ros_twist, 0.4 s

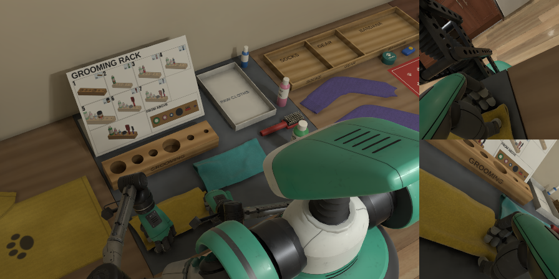R 361 34 17, 9 -2 -100, 97 -25 9, 26, tips 15 29 123, 21 70 125, 4 71 124, -13 67 122, -27 69 109. L 363 232 16, 5 1 -100, 98 19 5, 23, tips 16 -27 124, 21 -64 125, 4 -66 125, -13 -63 121, -28 -65 110. Base. Camera -240 456 1272, 53 -35 -77, -53 -85 3

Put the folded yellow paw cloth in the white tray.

right_twist: {linear: {x: 0.001, y: 0.000, z: -0.002}, angular: {x: 0.00, y: 0.00, z: 0.00}}
right_gripper: {position: 0.011}
right_thumb: {thumb_x: 0.000, thumb_y: -0.002, thumb_z: 0.001}
right_index: {index_x: 0.000, index_y: -0.003, index_z: 0.001}
right_middle: {middle_x: 0.000, middle_y: -0.005, middle_z: 0.000}
right_ring: {ring_x: 0.000, ring_y: -0.009, ring_z: 0.000}
right_little: {little_x: -0.001, little_y: -0.008, little_z: 0.000}
left_twist: {linear: {x: 0.000, y: 0.000, z: 0.000}, angular: {x: 0.00, y: 0.00, z: 0.00}}
left_gripper: {position: 0.000}
left_thumb: {thumb_x: 0.004, thumb_y: -0.036, thumb_z: -0.010}
left_index: {index_x: 0.000, index_y: 0.024, index_z: -0.005}
left_middle: {middle_x: 0.000, middle_y: 0.012, middle_z: -0.003}
left_ring: {ring_x: 0.000, ring_y: 0.017, ring_z: 0.002}
left_little: {little_x: 0.000, little_y: 0.014, little_z: 0.000}
cmd_vel: {linear: {x: 0.000, y: 0.000}, angular: {z: 0.000}}
